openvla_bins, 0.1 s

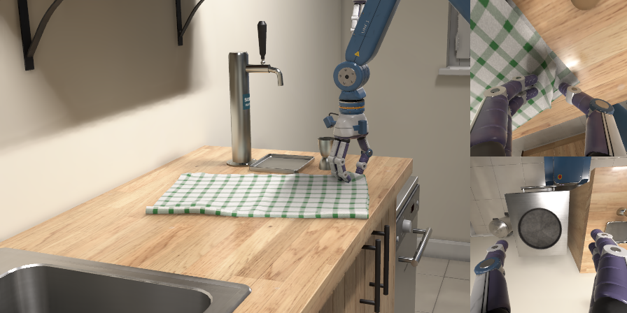R 379 -360 1929, 4 97 23, -40 23 -89, 126, tips 0 -75 146, 12 74 147, -12 74 147. L 276 40 1554, 4 97 24, 81 -17 56, 32, tips 0 24 145, 12 -25 146, -12 -24 146. Camera 1340, -4 -97 -23

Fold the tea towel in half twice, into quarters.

128 128 128 128 128 128 255 128 128 128 128 128 128 128 128 128 128 127 127 128 128 128 13 128 121 125 128 133 126 128 134 126
